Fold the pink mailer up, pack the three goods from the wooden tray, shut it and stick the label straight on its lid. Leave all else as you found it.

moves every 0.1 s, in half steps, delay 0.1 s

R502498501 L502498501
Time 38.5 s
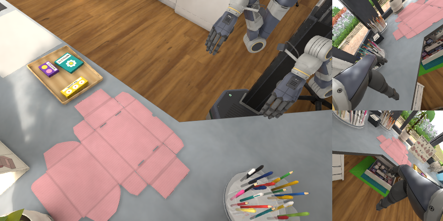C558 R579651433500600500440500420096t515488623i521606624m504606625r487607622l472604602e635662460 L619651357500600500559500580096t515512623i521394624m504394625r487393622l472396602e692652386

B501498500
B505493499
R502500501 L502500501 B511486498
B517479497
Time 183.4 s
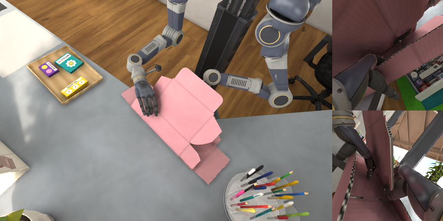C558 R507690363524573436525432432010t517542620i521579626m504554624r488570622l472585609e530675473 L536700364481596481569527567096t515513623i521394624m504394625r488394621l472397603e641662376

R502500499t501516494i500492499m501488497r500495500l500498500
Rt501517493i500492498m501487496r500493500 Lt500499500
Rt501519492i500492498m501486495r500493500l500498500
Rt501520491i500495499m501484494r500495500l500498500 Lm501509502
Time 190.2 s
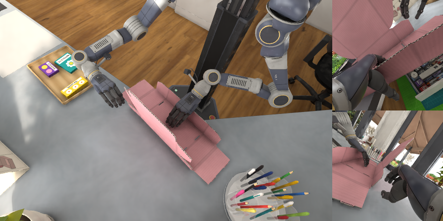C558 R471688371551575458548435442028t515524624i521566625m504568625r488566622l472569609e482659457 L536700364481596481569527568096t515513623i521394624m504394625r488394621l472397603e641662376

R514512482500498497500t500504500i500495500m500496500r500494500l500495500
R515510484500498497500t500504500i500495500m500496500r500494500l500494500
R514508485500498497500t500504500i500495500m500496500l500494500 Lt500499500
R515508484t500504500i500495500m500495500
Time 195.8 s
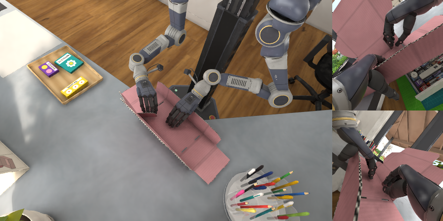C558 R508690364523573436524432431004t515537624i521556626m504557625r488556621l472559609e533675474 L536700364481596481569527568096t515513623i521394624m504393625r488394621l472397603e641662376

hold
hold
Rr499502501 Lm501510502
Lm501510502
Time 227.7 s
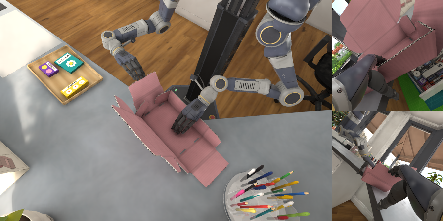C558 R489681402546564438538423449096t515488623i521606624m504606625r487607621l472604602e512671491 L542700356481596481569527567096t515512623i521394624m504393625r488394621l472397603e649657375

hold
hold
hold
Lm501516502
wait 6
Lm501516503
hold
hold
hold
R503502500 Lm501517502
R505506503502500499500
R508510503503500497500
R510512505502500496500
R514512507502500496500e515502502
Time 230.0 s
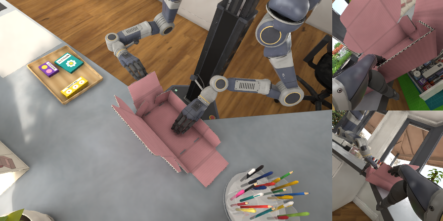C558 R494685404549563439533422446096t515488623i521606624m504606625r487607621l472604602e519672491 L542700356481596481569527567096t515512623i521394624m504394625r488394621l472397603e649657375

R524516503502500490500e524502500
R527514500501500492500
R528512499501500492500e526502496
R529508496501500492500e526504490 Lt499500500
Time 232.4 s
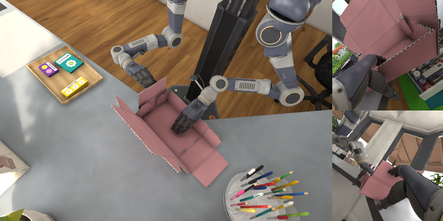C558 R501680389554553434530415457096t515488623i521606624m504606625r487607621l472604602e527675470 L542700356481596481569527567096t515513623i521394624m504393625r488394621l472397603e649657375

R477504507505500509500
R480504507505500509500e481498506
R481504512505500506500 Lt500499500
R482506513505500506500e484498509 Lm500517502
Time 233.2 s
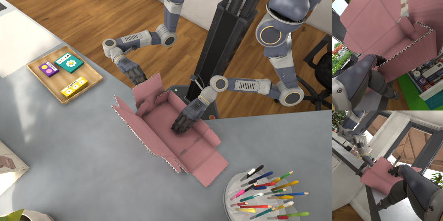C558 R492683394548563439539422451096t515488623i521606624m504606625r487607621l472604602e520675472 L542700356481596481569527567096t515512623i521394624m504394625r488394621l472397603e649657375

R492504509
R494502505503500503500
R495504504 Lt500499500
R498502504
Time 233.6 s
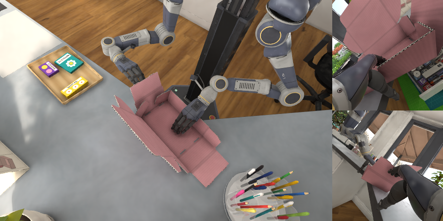C558 R491684396547565441541424449096t515488623i521606624m504606625r487607621l472604602e519675473 L542700356481596481569527567096t515513623i521394624m504394625r488394621l472397603e649657375

Re495498507 Lm501516502
R500500500
hold
hold
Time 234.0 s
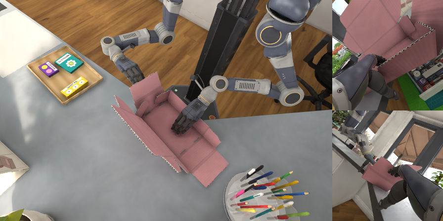C558 R490684396547566441541424449096t515488623i521606624m504606625r487607621l472604602e518674474 L542700356481596481569527567096t515512623i521394624m504394625r488394621l472397603e649657375

hold
hold
Rm500501500
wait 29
Lm501515503
hold
hold
hold
R514486485500494500500t500511501i500494501m500493500r500493500l500496503
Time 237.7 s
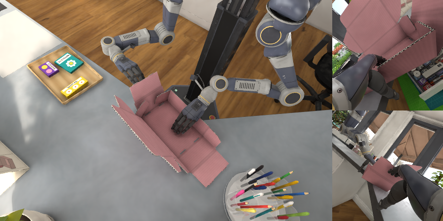C558 R490684396547566441541424449096t515488623i521606624m504606625r487607621l472604602e518674474 L542700356481596481569527567096t515512623i521394624m504393625r488394621l472397603e649657375

R529470472501488502500t500516501i500488501m500488500r500488500l500492505
R536464463t500515501i500487501m500488500r500488500
R538464459504498502500t500512500i500489500m500488500r500488500l500493503
R537466457505500503500t500512500i500489500m500488500r500488500l500489503
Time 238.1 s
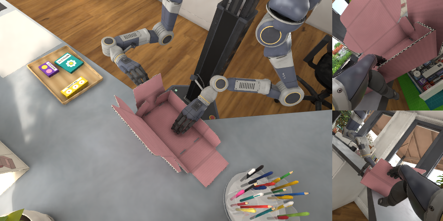C558 R497678390550567444544425450074t515504624i521592626m504594625r487595622l472595607e517674473 L542700356481596481569527567096t515512623i521394624m504393625r488394621l472397603e649657375

R535472458505500506500t500506500i500489500m500488500r500488500l500488502 Lm500516502
R532480464507500508500t500505500i500496500m500495500r500495500l500496500
R529488469509500508500i500496500m500496500r500495500
R527490473511500509500t500507500i500497500m500499500l499499499
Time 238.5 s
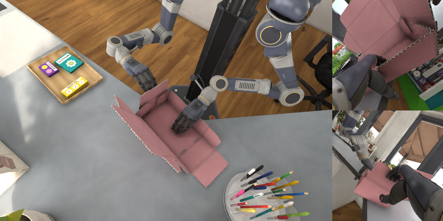C558 R504673381546572449548431446054t515512624i521582626m504581625r487583622l473584610e515674472 L542700356481596481569527567096t515512623i521394624m504394625r488394621l472397603e649657375

R524492476511500512500t501517498i500491499m500495499 Lm501516502
R523498477513500512500t502526495i500487498m500492499
R521502476513500512500t500495500i501503500m500501500
R517504477513500512500
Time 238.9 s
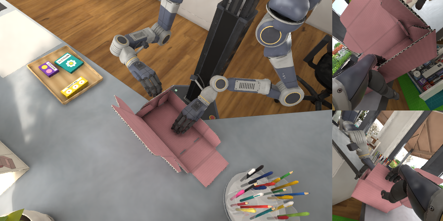C558 R509672376540581456554441440025t516532622i521570624m504574624r487579621l472582609e511673470 L542700356481596481569527567096t515512623i521394624m504394625r488394621l472397603e649657375

R514506480513500512500m500507501
R514506482513500512500i500507501
R514508485513500512500m500504501
R512512487512502511500i500506500 Lt500500499
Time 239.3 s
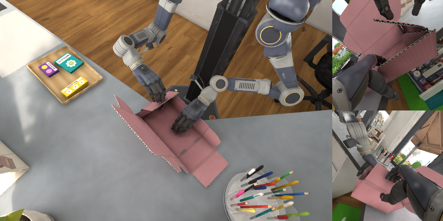C558 R512673372531589466559454434049t515515624i521577625m504580625r487579622l472582609e506672468 L542700356481596481569527567096t515512623i521394624m504394625r488394621l472397603e649657375

R511514488512502511500
R508510493 Lt500498500
R503504497503500503500 Lt500497501
Lt500496501
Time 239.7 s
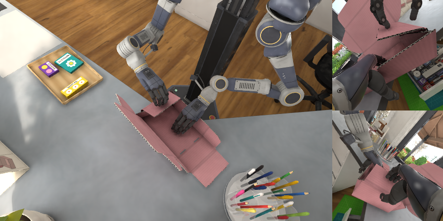C558 R513675371526592471561461431051t515514624i521581625m504580625r487579622l472582609e504671467 L542700356481596481569527567096t515511622i521394624m504394625r488394621l472397603e649657375

Rm499501501
Ri499500501
hold
hold
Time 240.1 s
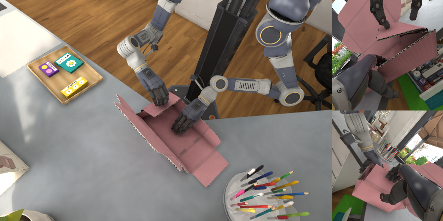C558 R513675371526592471561461431051t515514624i521581626m503580625r487579622l472582609e504671467 L542700356481596481569527567096t515507623i521394624m504393625r488394621l472397603e649657375

Ri500499500
Rm500501501
Ri500498500
hold
Rm501501500 Lt501499501m501516503
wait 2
Ri500500499
hold
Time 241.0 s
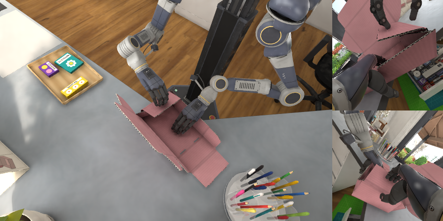C558 R513675371526592471561461431050t515514624i521580626m504580626r487579622l472582609e504671467 L542700356481596481569527567096t516507624i521394624m504393625r488394621l472397603e649657375

hold
hold
Lm500517502
Lt500499500
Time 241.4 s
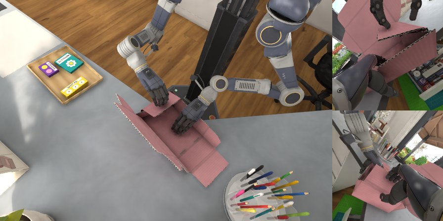C558 R513675371526592471561461431050t515514624i521579625m504580625r487579622l472582609e504671467 L542700356481596481569527567096t516506624i521394624m504393625r488394621l472397603e649657375

Rm499500500
hold
hold
Lt499500500
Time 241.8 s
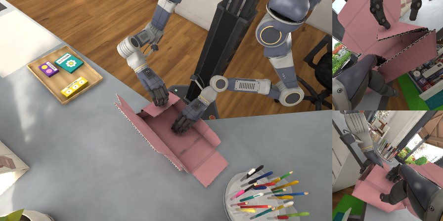C558 R513675371526592471561461431050t515514624i521579625m504579625r487579622l472582609e504671467 L542700356481596481569527567096t516505624i521394624m504394625r488394621l472397603e649657375

Ri500500501m500501501
hold
hold
hold
hold
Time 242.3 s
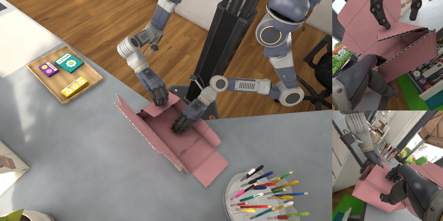C558 R513675371526592471561461431050t515514624i521579625m504579625r487579622l472582609e504671467 L542700356481596481569527567096t516506624i521394624m504394625r488394621l472397603e649657375

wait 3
Lm501517502
hold
Ri501500499
Lt501500500
hold
hold
Ri499500500
Lm501517503
hold
hold
R500506497504498502500
R500510497508498506500e480494496 Lt499500500
R500514497512500511500 Lt499504499
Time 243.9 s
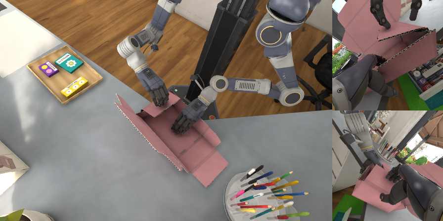C558 R513676371524593473563464431050t515514624i521579625m504580625r487579622l472582609e501670466 L542700356481596481569527567096t516506624i521394624m504393625r488394621l472397603e649657375

R500516497513500512500 Lt499505499
R503520497515500511500m499499500 Lt499505499
R505524496516500512500 Lt500504499
R503524497518500514500 Lt500502500m500517502
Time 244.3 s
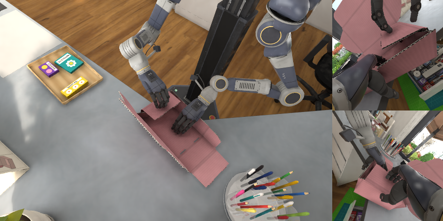C558 R514678371517597481565474428051t515514624i521579625m504582625r487579622l472582609e497669463 L542700356481596481569527567096t515511623i521394624m504393625r488394621l472397603e649657375

R500524500518500514500i500500501m500497501
R498530501516500512500m500497501
R496536501516500512500i501499501m500495501
R496538501515500511500m500494501
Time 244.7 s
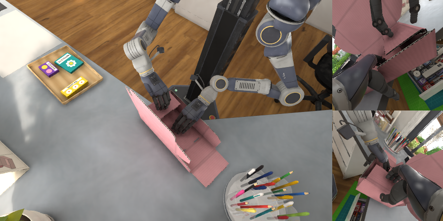C558 R514679370510599488566484427052t515514624i521580625m503583625r487579622l472582609e494667460 L542700356481596481569527567096t515513623i521394624m504393625r488394621l472397603e649657375

R496540501i501498501m500493501
Lm501519502
Rm500492501
hold
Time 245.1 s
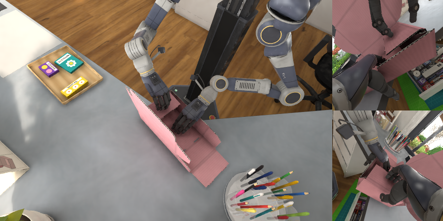C558 R514678370509599488566485427051t515514624i521580625m504582625r487579622l472582609e494667460 L542700356481596481569527567096t515512623i521394624m504392625r488394621l472397603e649657375

R497534503m500492501
R497528503m500491501
R497520503 Lm500519502
R497514503m500491500 Lm500519502
R495508504
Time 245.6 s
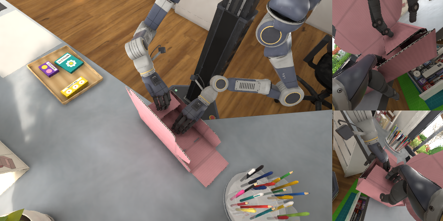C558 R514678370508599490566488426050t515514624i521579626m504581626r487579622l472582609e493666459 L542700356481596481569527567096t515512623i521394624m504393625r488394621l472397603e649657375

R493504504 Lm500519502
R492502507m501491499
R489500509m501492499
R489498509i499501499
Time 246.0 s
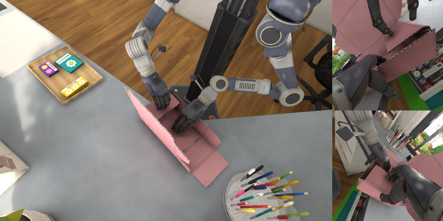C558 R514677371506600492567490426048t515514624i522579626m504577625r487579622l472582609e492665459 L542700356481596481569527567096t515512623i521394624m504394625r488394621l472397603e649657375

R489496509m500497500
R492498507m499500500
Rm499502500 Lt499500500
Rm500504500
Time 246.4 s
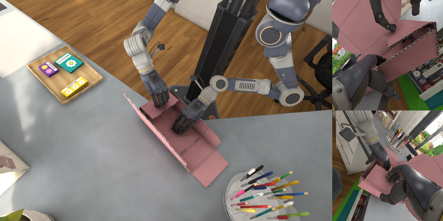C558 R512676372506600493567491426047t515514624i521580625m504573625r487579622l472582609e491665459 L542700356481596481569527567096t515512623i521394624m504394625r488394621l472397603e649657375

Rm500505500
Ri500499500m500505500
R500506500m500504501 Lt500499500
R499510498i500498501m500503501
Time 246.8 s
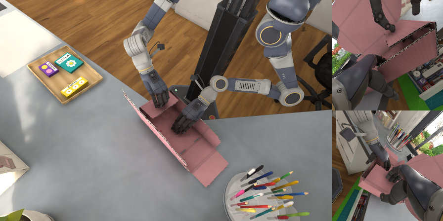C558 R512676372506600494567491426049t515514624i521580625m504578625r487579622l472582609e491665459 L542700356481596481569527567096t514513623i521394624m504394625r488394621l472397603e649657375

R499514498
R500516500m500501501
R500520500i500497500 Lt501501500
R498522501
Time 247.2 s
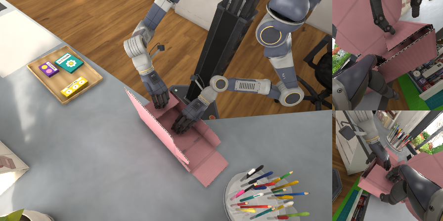C558 R512677371506600493567490426052t515514624i521582626m504582625r487579622l472582609e492666459 L542700356481596481569527567096t514512623i521394624m504394625r488394621l472397603e649657375

R497522503i500496499
R500500500500500500500m499497500 L500500500500500500500
R500500500504500502500i500495499
Ri500498500m499497500
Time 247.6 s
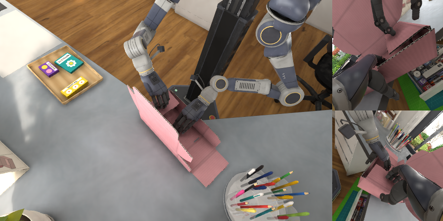C558 R513678371507599492567490426050t515514624i521577625m504581625r487579622l472582609e492666459 L541699356479596479569529566096t515513623i521394624m504403627r488394621l472397603e649657376

Ri500501500m500497500 Lm500508501
Ri500502500 Lm500506501
Ri500503500 Lm500505501
Lm501503501
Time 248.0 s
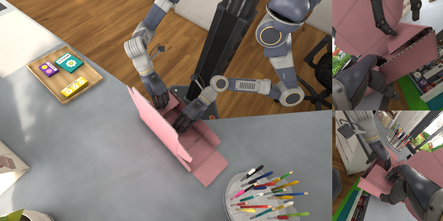C558 R513678371506600493567491426050t515514624i521579625m504580625r487579622l472582609e492666459 L541699356480596480569528566096t516513623i521394624m504402627r488394621l472397603e649657375

Ri500501500 Lm501502501
Lm500501500
R500504503 L501508502505500496500m500499500
R500504506m500498501 L501508502508500493500m500498500
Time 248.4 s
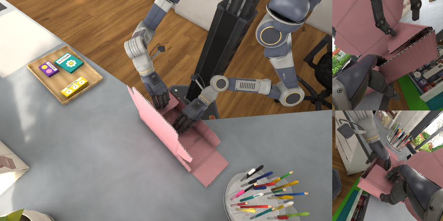C558 R513678371506600493567491426050t515514624i521580625m504580625r487579622l472582609e492666459 L542699356480596481569528567096t515512623i521394624m504401626r488394621l472397603e649657375

R497504508 L501510502508500491500m500496500
R495506510 L500512500509500489500m500495500
R494508508m501496500 L500514500509500489500m500494500
R495512507 Lm500495500
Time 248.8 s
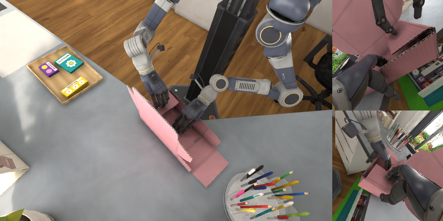C558 R512678372506600492566490426051t515514624i521580625m503581626r487579622l472582609e493666460 L542699356484598484570522568096t515513623i521394624m504397625r488394621l472397603e647658375

R497516505 Lm500496501
R500514503 Lm500496501
R500512503 Lt499499500
R500512506
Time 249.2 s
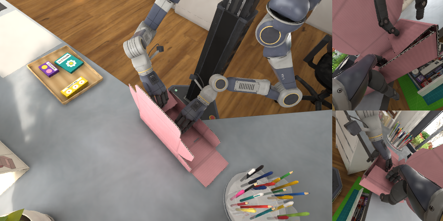C558 R511680373506600493567490426050t515514624i521580625m504579626r487579622l472582609e494667461 L542700356485598484570522568096t515512623i521394624m504392625r488394621l472397603e647658375

R500512506 L502512499505500496500
R500512503 Lt500501500
R498512501 Lm499500501
Rm501498499 L501512502m499501501
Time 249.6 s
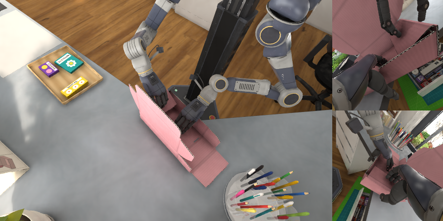C558 R511681373506600493567491426050t515514624i521580625m504579626r487579622l472582609e495667462 L542700356485598485570522568096t515513623i521394624m504391625r488394621l472397603e647658375

Lm499502501
R500504503
Lm500503501
Rm500498500
Lm500504501
R498504501 Lm500504502
R497510500 Lm500505502
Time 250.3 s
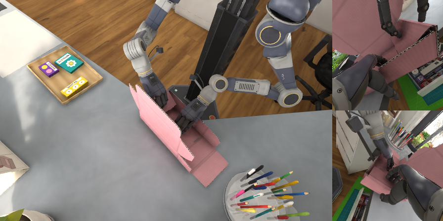C558 R511682373506600493567491426050t515514624i521580625m504579625r487579622l472582609e495667462 L542700356485598485570522568096t515513623i521394624m504391625r488394621l472397603e647658375

R494516500
R496518501 Lm500506502
R496514501
R498508501m499499501 Lm500507502
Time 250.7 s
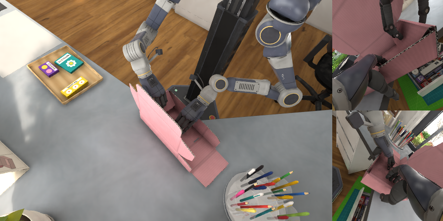C558 R511684373506600493567491426050t515514624i521580625m505579625r487579622l472582609e496668462 L542700356485598484570522568096t515513623i521394624m504391625r488394621l472397603e647658375

hold
Lm500507502
Lm500508502
R498506501t500505500i500495500m500499500r500495500l500494500
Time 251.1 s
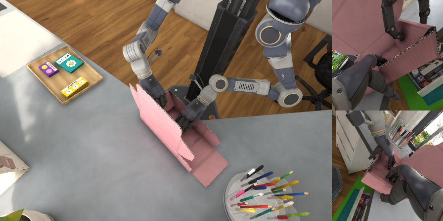C558 R511685373506600493567491426050t515514624i521580625m504579626r487579622l472581609e496668462 L542700356484598484570522568096t515513623i521394624m504392625r488394621l472397603e647658375

R498512501
R498516501t500505500i500500501r500495500l500494500 Lm500509502
R498514504t500504500i500502500r500495500l500494500
R498512504t500503500i500502500r501500500l500494500
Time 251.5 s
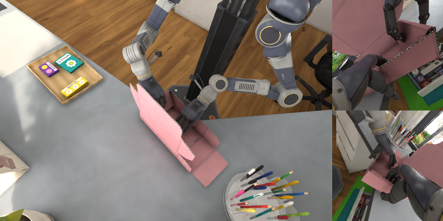C558 R510687373506600493567491426044t515520624i521579626m504579626r487574622l472574609e497669463 L542700356484598484570522568096t515513623i521394624m504392625r488394621l472397603e647658375

R500510503t500503500r500501500l500494500
R500508503t500503500r500501500l500495500 Lm500509502
Rt500503500l500495500 Lm499510502
Rt500503500l501500500
